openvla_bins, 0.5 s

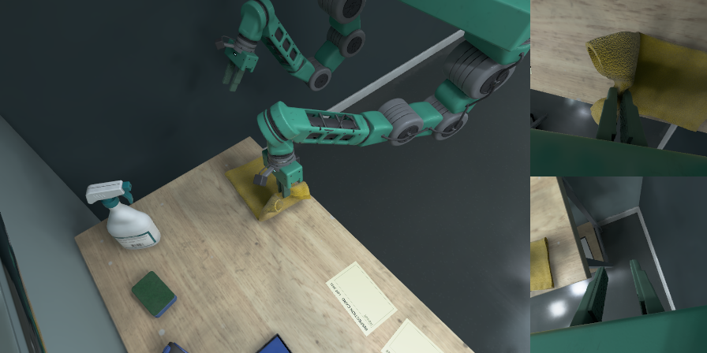R -123 -300 1032, -42 72 55, -55 -69 48, 36. L 54 51 855, 10 69 72, -54 -57 62, 7. Camera 1684, 0 -58 -82

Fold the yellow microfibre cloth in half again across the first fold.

128 128 128 128 128 128 88 90 89 174 106 141 120 11
